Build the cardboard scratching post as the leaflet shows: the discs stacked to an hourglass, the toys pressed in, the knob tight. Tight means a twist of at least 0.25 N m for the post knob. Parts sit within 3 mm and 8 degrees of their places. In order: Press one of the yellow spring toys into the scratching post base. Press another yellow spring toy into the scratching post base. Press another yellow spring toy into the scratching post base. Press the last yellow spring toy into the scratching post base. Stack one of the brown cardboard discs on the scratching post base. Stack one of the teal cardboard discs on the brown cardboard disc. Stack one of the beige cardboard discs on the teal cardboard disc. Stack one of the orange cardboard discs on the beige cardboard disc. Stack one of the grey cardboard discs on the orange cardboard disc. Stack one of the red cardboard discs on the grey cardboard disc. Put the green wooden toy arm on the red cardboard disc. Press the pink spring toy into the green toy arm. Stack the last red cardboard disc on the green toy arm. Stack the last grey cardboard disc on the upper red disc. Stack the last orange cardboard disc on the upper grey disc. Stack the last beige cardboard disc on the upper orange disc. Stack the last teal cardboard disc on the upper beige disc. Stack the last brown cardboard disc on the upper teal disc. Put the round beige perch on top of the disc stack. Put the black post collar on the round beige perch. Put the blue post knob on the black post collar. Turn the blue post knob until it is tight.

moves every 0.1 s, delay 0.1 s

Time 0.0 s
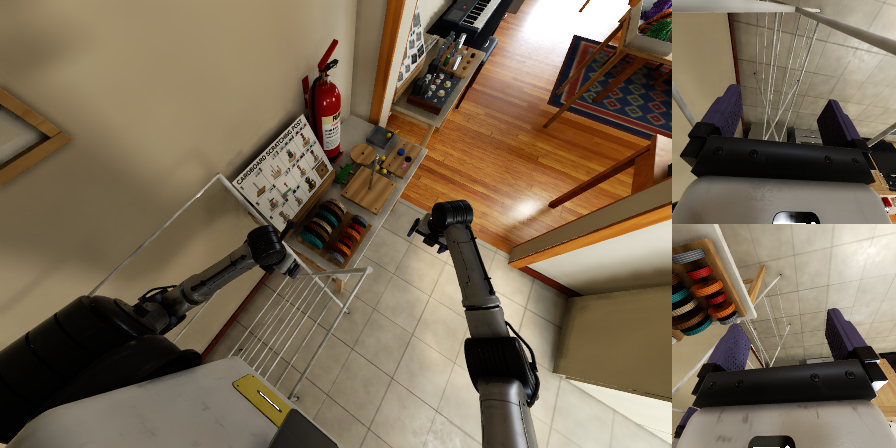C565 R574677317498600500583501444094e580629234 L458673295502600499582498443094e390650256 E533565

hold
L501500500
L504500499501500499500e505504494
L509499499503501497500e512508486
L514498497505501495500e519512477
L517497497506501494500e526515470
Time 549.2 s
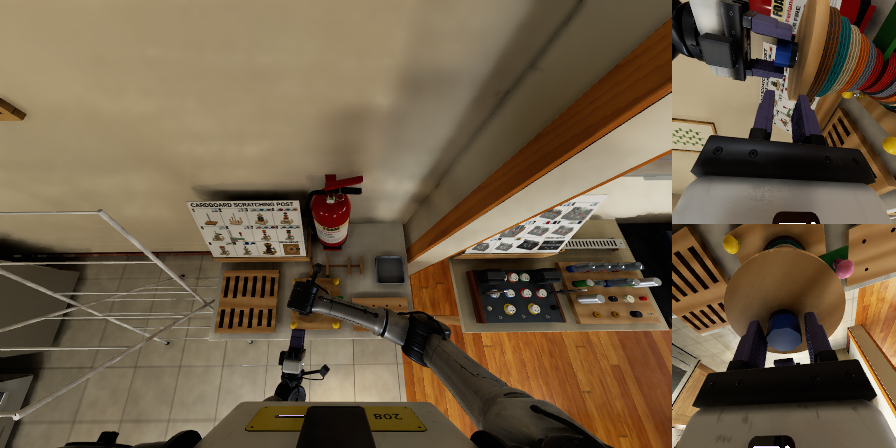C569 R478712257498600499598502482048e556660230 L470709231510502600497600498024e413651165 E500569

hold
R500500500500500500496
hold
R500500500500500500496
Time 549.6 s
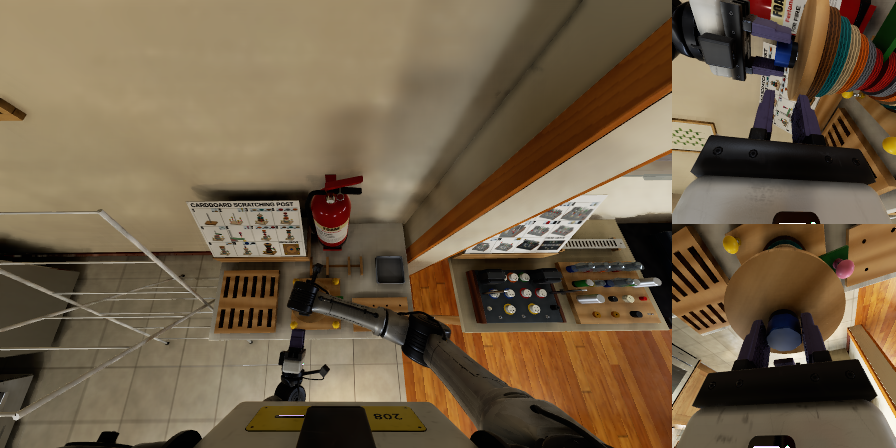C569 R478712257498600499598502482040e556660230 L470709231510502600497600498024e413651165 E500569

hold
hold
hold
R500500500500500500506
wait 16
R500500500500501500500
R500500500500505500500
R500500500500510500500
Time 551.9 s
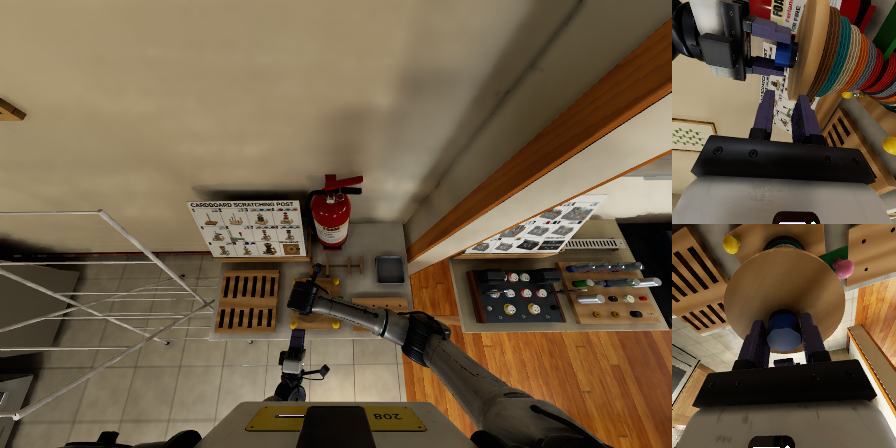C569 R478712257498600499598502480040e556660230 L470709231510502600497600498024e413651165 E500569

R500500500500511500500
R500500500500509500500
R500500500500506501500
R500500500500505501500
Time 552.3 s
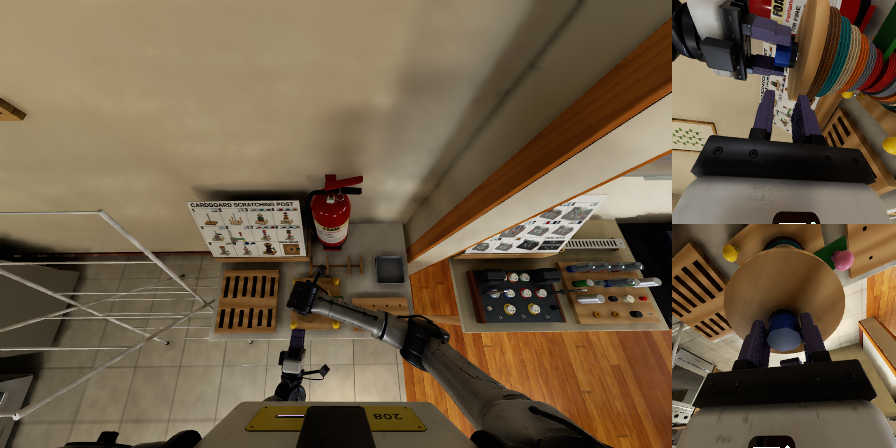C569 R479712257498600499595502469040e555661227 L470709231510502600497600498024e413651165 E500569

R500500500500505500500
R500500500500504500500
R500500500500504500500
R500500500500504500500
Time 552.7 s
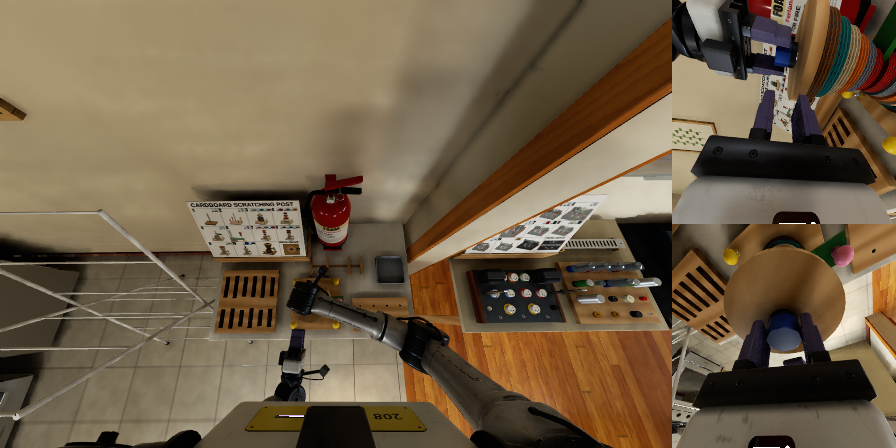C569 R479712257498600499593502463039e555661226 L470709231510502600497600498024e413651165 E500569

R500500500500504500500
R500500500500499500500
hold
R500500500500499500500
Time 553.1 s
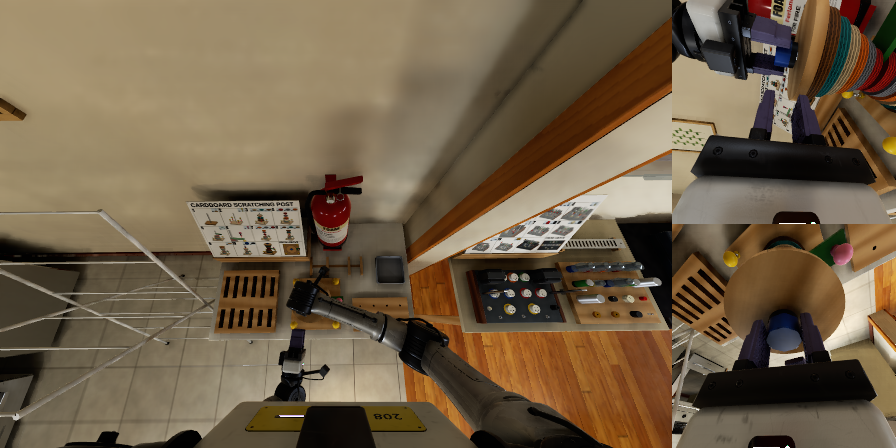C569 R479712257498600499593502462039e555661226 L470709231510502600497600498024e413651165 E500569

hold
R500500500500499500506
R500500500500500500521
hold
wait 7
